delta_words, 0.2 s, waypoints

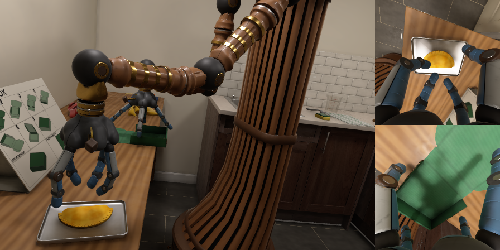R -175 396 1250, 0 100 0, -5 0 100, 195, tips 0 -109 179, 145 0 158, 0 110 178, -140 0 163. L -202 351 593, 0 100 0, -42 0 -91, 80, tips 0 91 179, 37 0 179, 0 -8 177, -38 0 179. Camera 1297, 4 28 96, 99 -13 0

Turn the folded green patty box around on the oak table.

R down 1 tipaway 0t500500500i500500500m500500500r494500494 L left 1 away 1 ccw 1 close 1t500500500i500500500m500500500r500500500
